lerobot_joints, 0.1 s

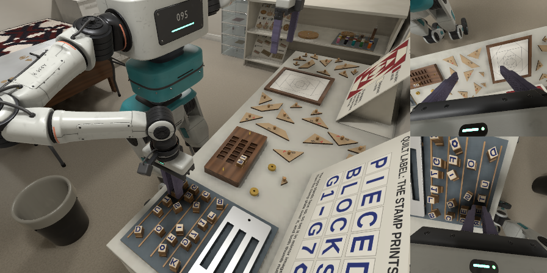R joints 68 71 -86 123 -106 79 136, 354 -304 811, 0 0 -100, -99 -13 0, 18. L joints 107 77 -83 122 -74 107 -132, 339 340 1037, 0 0 -100, 0 100 0, 128. Torso joints 350. Base. Camera 691 -540 1387, -49 56 -67, 77 63 -4
{"right_j1.pos": 67.8, "right_j2.pos": 70.9, "right_j3.pos": -86.3, "right_j4.pos": 122.7, "right_j5.pos": -105.6, "right_j6.pos": 79.4, "right_j7.pos": 135.7, "right_grip.pos": 14, "left_j1.pos": 106.7, "left_j2.pos": 77.1, "left_j3.pos": -83.3, "left_j4.pos": 122.4, "left_j5.pos": -74.0, "left_j6.pos": 107.2, "left_j7.pos": -132.0, "left_grip.pos": 100, "t1.pos": 349.5, "forward.pos": 0.0, "left.pos": 0.0, "turn_left.pos": 0.0}

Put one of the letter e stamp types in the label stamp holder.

{"right_j1.pos": 68.1, "right_j2.pos": 71.1, "right_j3.pos": -86.1, "right_j4.pos": 123.0, "right_j5.pos": -105.2, "right_j6.pos": 79.8, "right_j7.pos": 135.7, "right_grip.pos": 10, "left_j1.pos": 106.7, "left_j2.pos": 77.1, "left_j3.pos": -83.3, "left_j4.pos": 122.4, "left_j5.pos": -74.0, "left_j6.pos": 107.2, "left_j7.pos": -132.0, "left_grip.pos": 100, "t1.pos": 349.6, "forward.pos": 0.0, "left.pos": 0.0, "turn_left.pos": 0.0}
